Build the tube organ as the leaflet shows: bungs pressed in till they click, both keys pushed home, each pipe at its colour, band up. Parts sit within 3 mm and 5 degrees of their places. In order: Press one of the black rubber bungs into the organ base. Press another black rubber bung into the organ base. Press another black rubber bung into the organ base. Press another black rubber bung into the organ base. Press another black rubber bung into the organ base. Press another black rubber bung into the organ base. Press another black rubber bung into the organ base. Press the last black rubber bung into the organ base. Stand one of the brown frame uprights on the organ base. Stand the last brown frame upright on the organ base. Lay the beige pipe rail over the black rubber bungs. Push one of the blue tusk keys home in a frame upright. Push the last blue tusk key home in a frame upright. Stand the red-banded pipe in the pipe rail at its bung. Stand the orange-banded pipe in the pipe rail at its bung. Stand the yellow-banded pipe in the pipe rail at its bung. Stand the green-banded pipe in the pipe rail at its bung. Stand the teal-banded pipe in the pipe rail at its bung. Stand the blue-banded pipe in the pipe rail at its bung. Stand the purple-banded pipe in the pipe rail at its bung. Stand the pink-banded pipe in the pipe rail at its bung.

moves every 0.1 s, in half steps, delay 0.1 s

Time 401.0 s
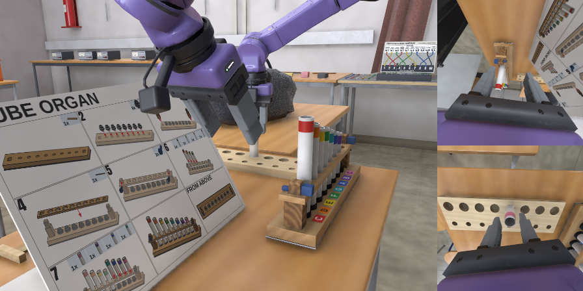C515 R524561501500600499596500472039e595463487 L506530377537582544423501564061e504461274

R500522500
R500516500500500500496
hold
R500506500
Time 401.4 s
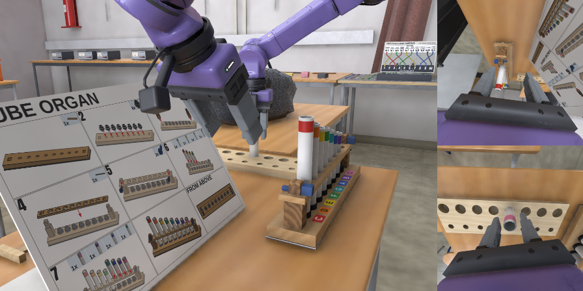C515 R524565501500600499596500472038e594466486 L506530377537582544423501564061e504461274

hold
R500500500500500500462
hold
hold
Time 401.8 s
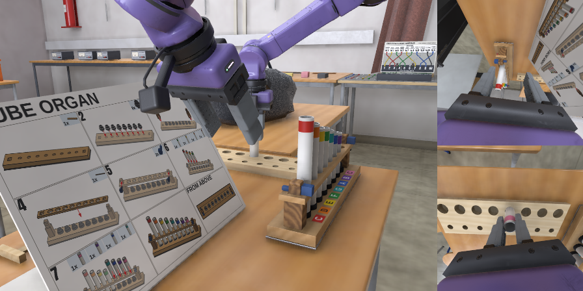C515 R524565501500600499596499472023e594466486 L506530377537582544423501564061e504461274

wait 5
R502490501
R502480501
R503466499
R504454498
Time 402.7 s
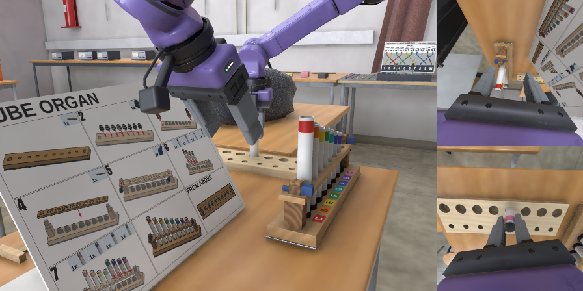C515 R524563501500600499596500472023e594466486 L506530377537582544423501564061e504461274

R508440491
R514428480
R525422464
R537418450500500500500
